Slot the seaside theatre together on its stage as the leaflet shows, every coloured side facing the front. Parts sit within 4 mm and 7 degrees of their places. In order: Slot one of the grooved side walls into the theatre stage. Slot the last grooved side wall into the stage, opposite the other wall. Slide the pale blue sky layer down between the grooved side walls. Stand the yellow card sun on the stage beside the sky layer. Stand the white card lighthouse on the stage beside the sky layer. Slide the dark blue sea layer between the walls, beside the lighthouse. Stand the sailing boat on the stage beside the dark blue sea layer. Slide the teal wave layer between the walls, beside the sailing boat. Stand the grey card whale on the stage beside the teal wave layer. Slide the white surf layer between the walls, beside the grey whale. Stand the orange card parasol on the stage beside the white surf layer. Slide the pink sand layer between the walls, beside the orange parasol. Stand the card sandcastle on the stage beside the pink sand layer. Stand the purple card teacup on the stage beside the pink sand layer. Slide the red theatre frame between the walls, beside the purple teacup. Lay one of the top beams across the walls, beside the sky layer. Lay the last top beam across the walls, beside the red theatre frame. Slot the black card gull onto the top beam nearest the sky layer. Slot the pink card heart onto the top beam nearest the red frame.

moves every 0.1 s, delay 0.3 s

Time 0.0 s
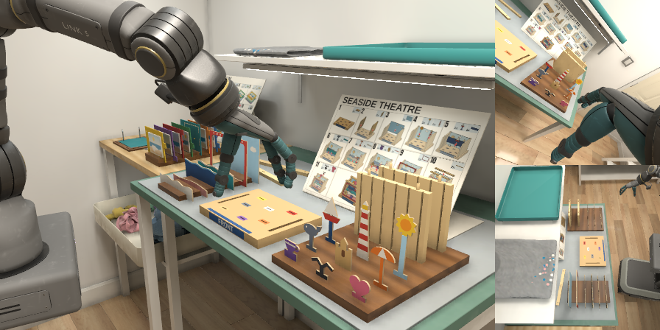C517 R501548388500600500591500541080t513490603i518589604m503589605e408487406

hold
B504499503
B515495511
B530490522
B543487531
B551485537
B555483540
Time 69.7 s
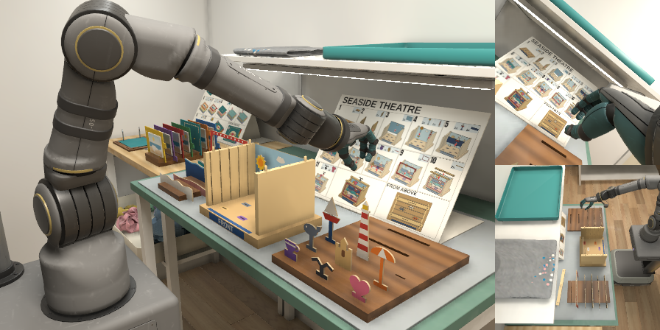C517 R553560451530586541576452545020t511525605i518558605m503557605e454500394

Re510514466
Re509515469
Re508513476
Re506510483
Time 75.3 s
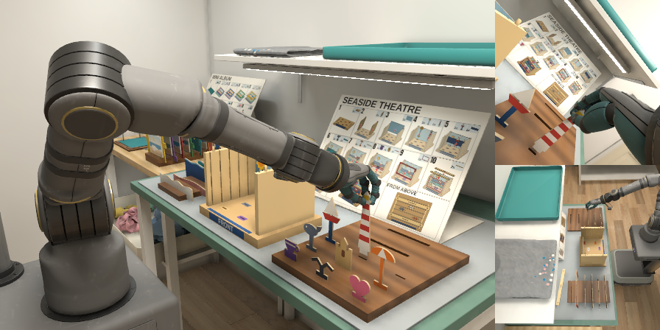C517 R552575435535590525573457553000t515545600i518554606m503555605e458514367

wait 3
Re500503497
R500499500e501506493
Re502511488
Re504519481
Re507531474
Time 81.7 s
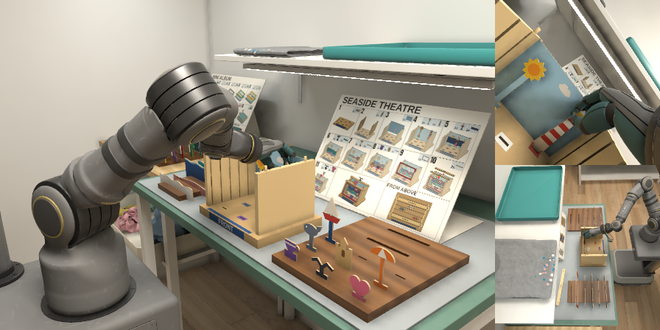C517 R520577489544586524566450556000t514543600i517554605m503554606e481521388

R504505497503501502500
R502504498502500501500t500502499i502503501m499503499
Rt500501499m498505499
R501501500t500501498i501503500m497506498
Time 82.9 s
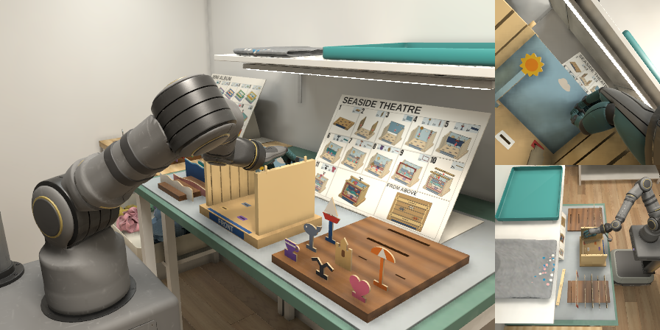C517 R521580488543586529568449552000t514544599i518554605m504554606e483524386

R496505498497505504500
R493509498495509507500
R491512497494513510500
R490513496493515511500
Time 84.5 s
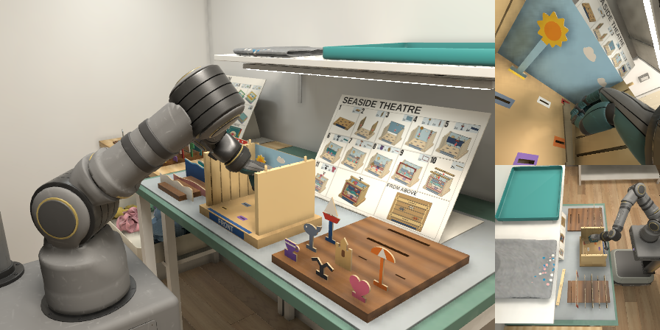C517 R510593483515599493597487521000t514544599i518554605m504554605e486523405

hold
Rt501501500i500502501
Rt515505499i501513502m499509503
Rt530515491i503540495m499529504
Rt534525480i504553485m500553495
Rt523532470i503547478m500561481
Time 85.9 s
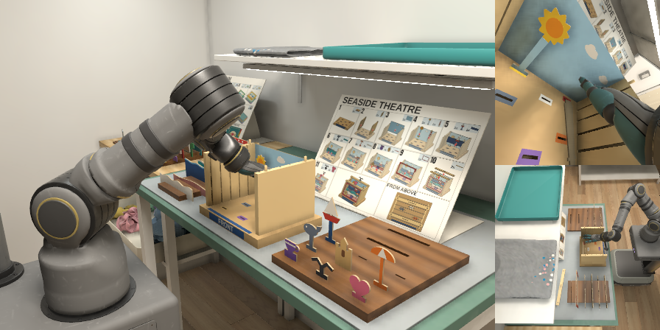C517 R509594483514599492597488520021t550586563i522615587m503624591e486523406

Rt488493503i500491505
Rt495497500
Rt499497501m500500495
R502502500
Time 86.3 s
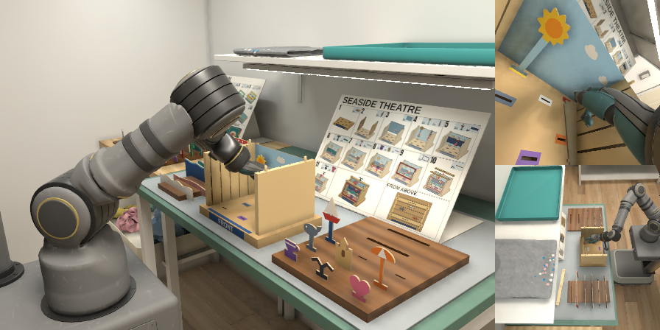C517 R509594483514599492597488520000t532570579i524597600m504534564e486523406

R505506501t500498500
R507511503
R509514503500501500500
R508515503e507511506
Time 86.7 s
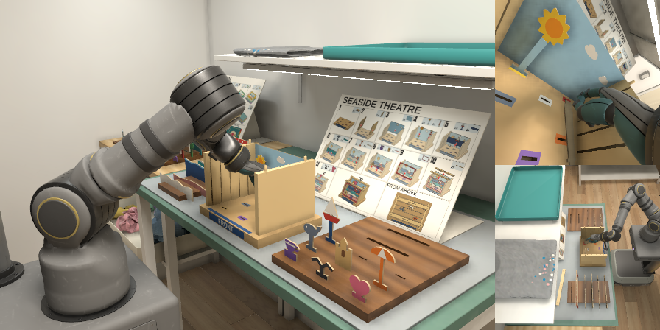C517 R510594483514599492597488520000t528566579i524593602m504533555e486523406

R506515502
R503513501
R502511500
R501507500
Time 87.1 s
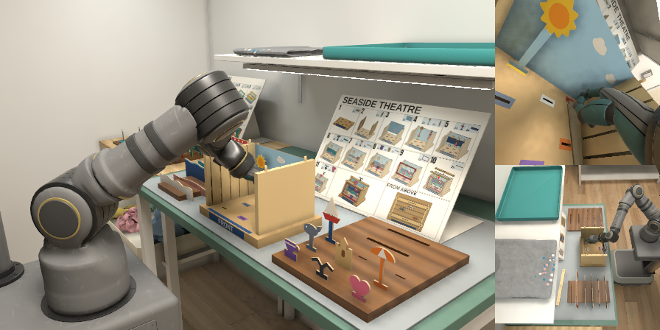C517 R512598484514599492597488519000t528565579i524593602m504533554e487525408

hold
R499501499
R498500498
R496500495
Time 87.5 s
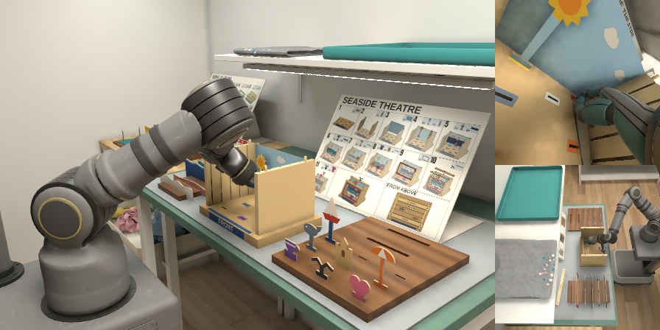C517 R513602485514599492597488519000t528565579i524593602m504533554e489528409

R494500493
R492500491
R490500490
R489499489
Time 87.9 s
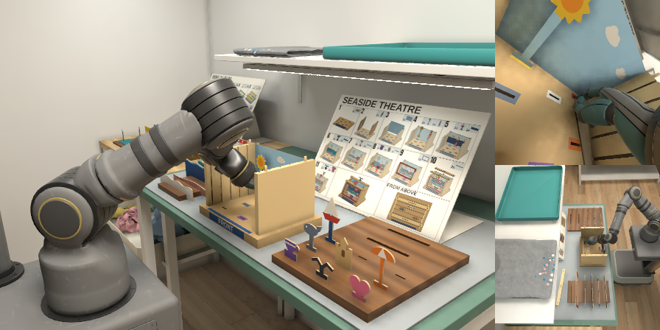C517 R512603484514599492597488519000t528565579i524593602m504533554e489527408

R488499488
R488500488e498497491
R488500488e499498492
R488500488
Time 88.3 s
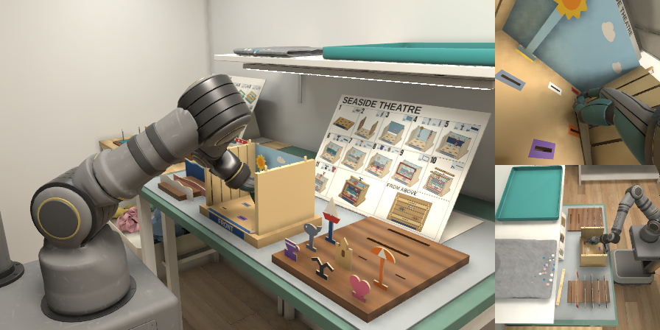C517 R509603481514599492597487519000t528565579i524593602m504533554e488526406

R489499489
R490500490
R491500491
R493500493
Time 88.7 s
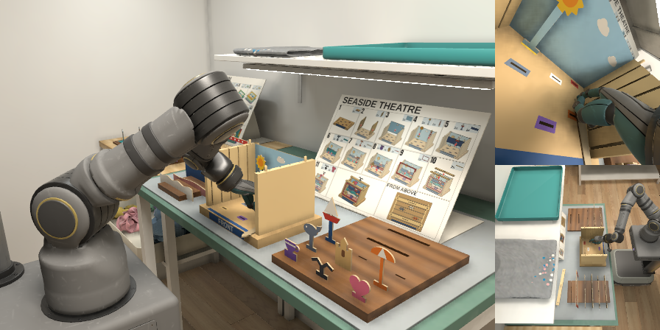C517 R505603477514599492597487519000t528565579i524593602m504533554e487524403

R494500494
hold
R498500498
hold
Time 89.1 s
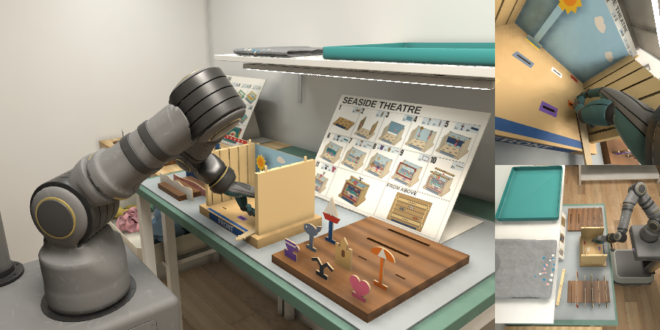C517 R501603474514599492597488519000t528565579i524593602m504533554e486523402

hold
hold
hold
hold
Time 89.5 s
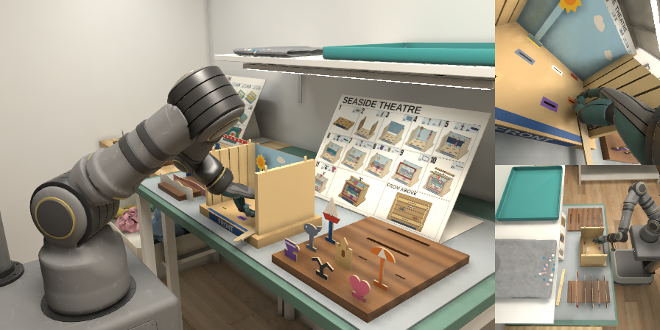C517 R500603473514599492597488519000t528565579i524593602m504533554e486523401

hold
R501493500
R502485501
R502473502
R501466501e491491488
R499463501e491492487
R499464501e492493488
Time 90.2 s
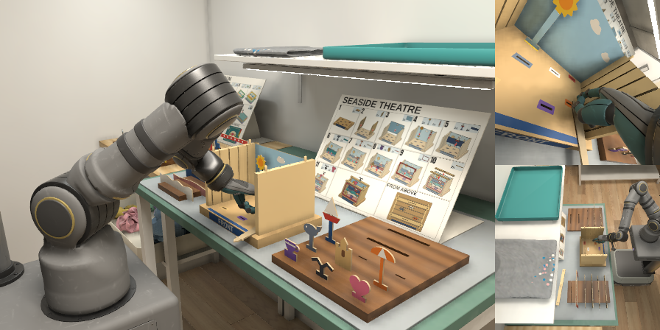C517 R500600473514599492597488519000t528565579i524593602m504533554e485522400

R499470501
R500477500
R500486500
hold
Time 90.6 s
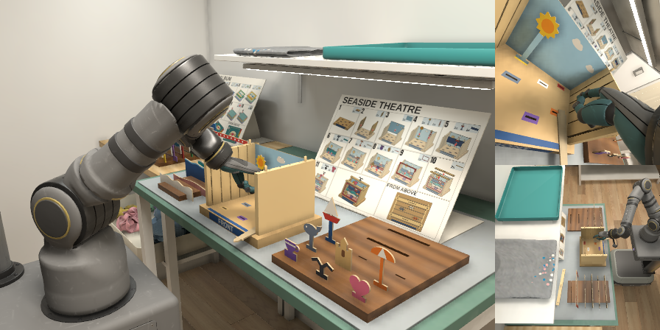C517 R500587473514599492597488519000t528565579i524593602m504533554e482519396

hold
hold
B499500500
B492500500
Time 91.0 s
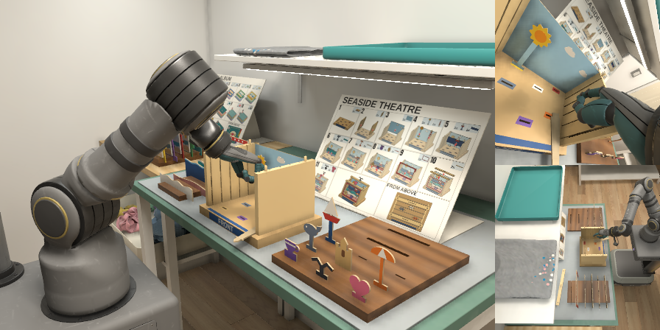C517 R500582473514599492597488519000t528565579i524593602m504533554e480517395

B479500500
B464500500
B451499500
B443499500
B441499501
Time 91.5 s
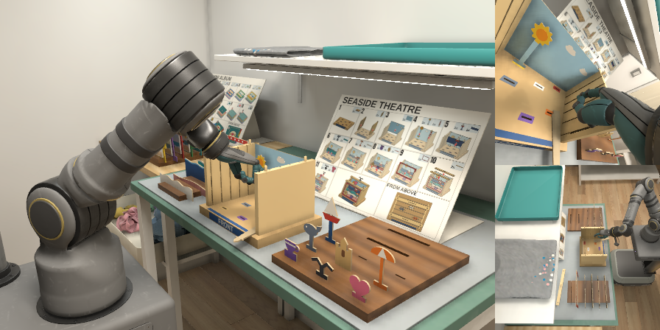C517 R497583472514599492597488519000t528565579i524593602m504533554e477517393

B443500501
B449500500
B459500500
B473499500
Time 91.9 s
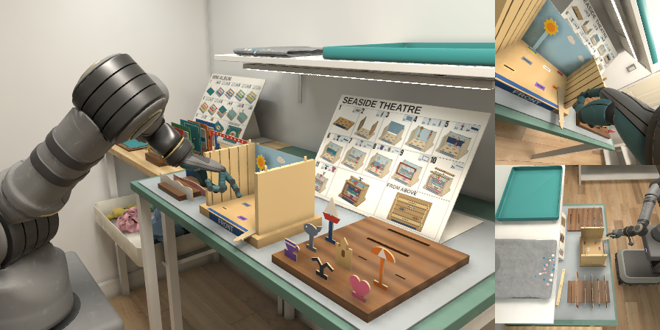C517 R478582458514599492597488519000t528565579i524593602m504533554e459517379

B488500500
hold
hold
hold
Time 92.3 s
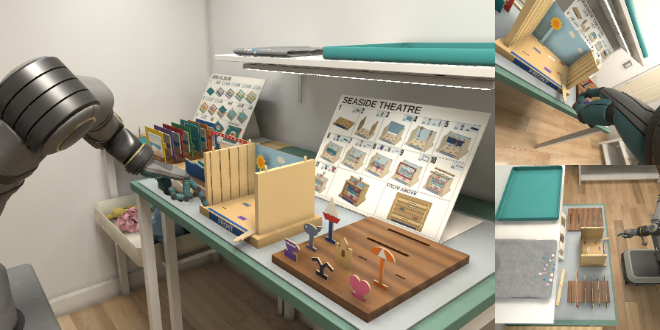C517 R464582447514599492597487519000t528565579i524593602m504533554e445517369

hold
Rt500499502
Rt499488514i498499501m500499510
Rt495465525i496498502m500509535
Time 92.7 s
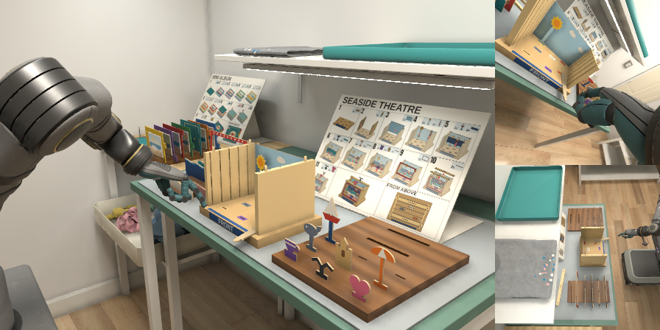C517 R464583447514599492597488519000t528565579i524593602m504533554e444517369

Rt491442524i495497502m499535548
Rt489442513i496497501m499555539
Rt489454501m499548518
Rt492474496
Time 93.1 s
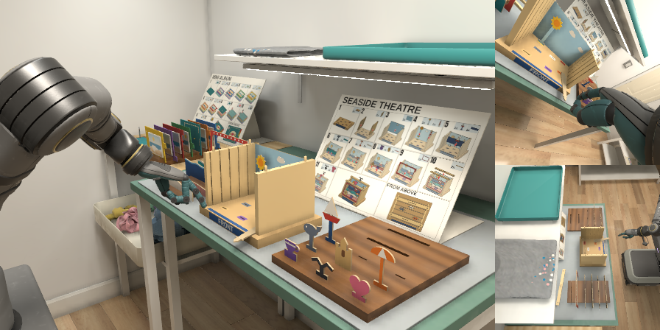C517 R464583447514599492597488519000t527554592i522592603m504532566e444517369

Rm500511499
hold
Rm500502500
R500503502500498502500t500499500
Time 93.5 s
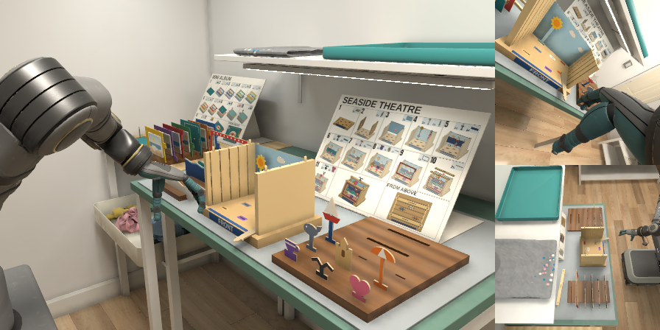C517 R464583447514599492597488519080t514494605i518589604m503586606e444517369

R499510506500493506500e503504499
R497520511501487511500e505507497
R493528517502480515500e508510496
R490534522504474518500e510514494
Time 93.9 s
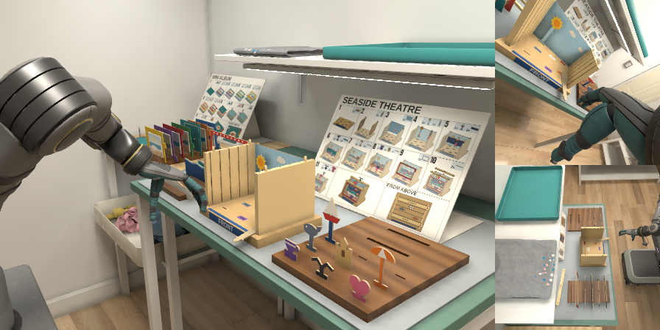C517 R464583447514599492597488520080t512489603i518589604m503590605e444517369

R486536527508469520500e512518493
R484535530513465520500e513521491
R482530531519464518500e514523489
R483523530525465515500e513525488
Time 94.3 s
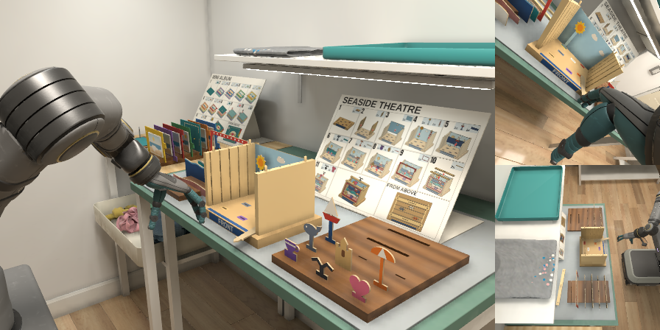C517 R461591453499600495592503540080t513489603i518589604m503590605e447520368

R486516528529468510500e512525488
R491509525532472506500e511525489
R495503521532478502500e509523490
R500499516530484499500e508523491
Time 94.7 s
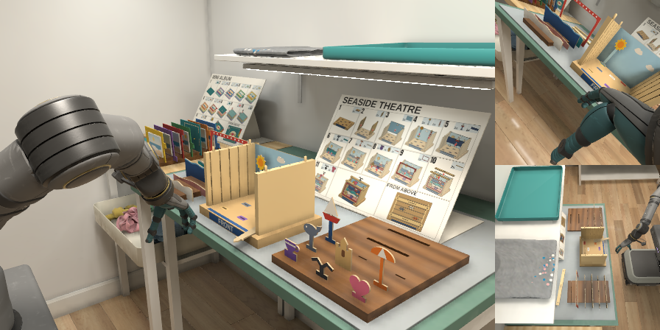C517 R454603464477597509566509575080t513489603i518589604m503590605e451528365

R503497511526490497500e506519492
R504496507521494497500e504514494
R504497503514497497500e502509496
Re501505498
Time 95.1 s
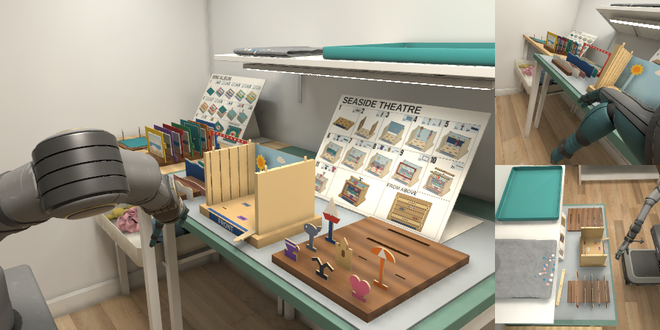C517 R452605473467588534541481589080t513489603i518589604m503590605e455536362

hold
hold
hold
R500500500501500500500
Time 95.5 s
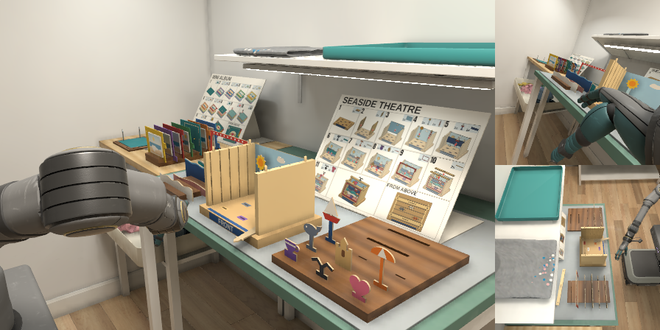C517 R453603475468581549535462586080t513489603i518589604m503590605e456540360

R501499501504499499500
R504497502511499497500e502507498
R509495502519499494500e503512497
R514493501527502491500e504518496
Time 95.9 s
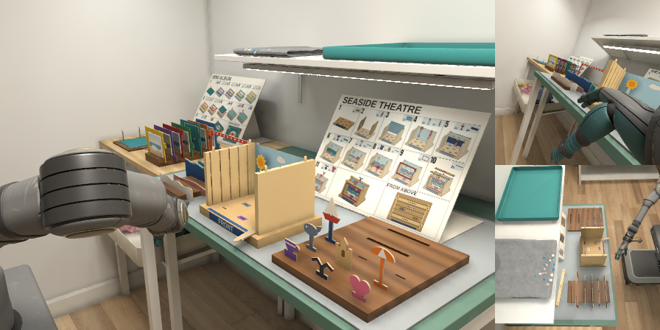C517 R453603475468581550535461585080t513489603i518589604m503590605e456540360

R520492496531505487500e504523494
R525492491531510484500e504524495
R527493487528513484500e503522494
R523496486522514486500e502519495
